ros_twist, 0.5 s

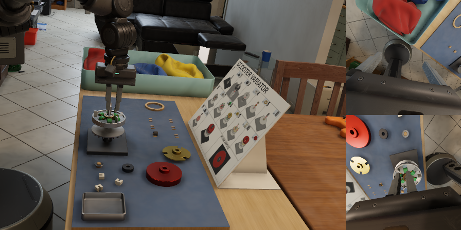R 280 -597 158, 0 0 -100, -93 37 0, 15. L 386 -28 324, 0 0 -100, 0 -100 0, 110. Base. Camera -190 -1580 623, 52 75 -40, 85 -52 13

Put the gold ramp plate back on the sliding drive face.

right_twist: {linear: {x: 0.093, y: -0.054, z: 0.036}, angular: {x: 0.00, y: 0.00, z: 0.24}}
right_gripper: {position: 0.027}
left_twist: {linear: {x: 0.000, y: 0.000, z: 0.000}, angular: {x: 0.00, y: 0.00, z: 0.00}}
left_gripper: {position: 0.110}
cmd_vel: {linear: {x: 0.000, y: 0.000}, angular: {z: 0.000}}
